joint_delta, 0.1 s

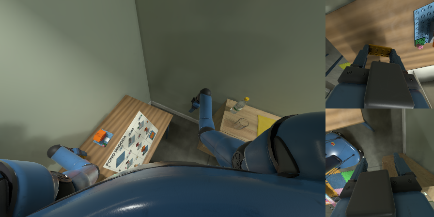R joints 19 23 69 11 -88 -73, 572 -340 935, 12 16 -98, 80 -59 0, 78. L joints 58 16 64 0 -80 -32, 310 591 850, 0 0 -100, 45 -89 0, 63. Torso joints 840. Base. Camera 99 -10 1751, 52 -7 -85, -14 -99 0

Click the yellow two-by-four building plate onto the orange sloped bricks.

L464491537500472441486 B500500500
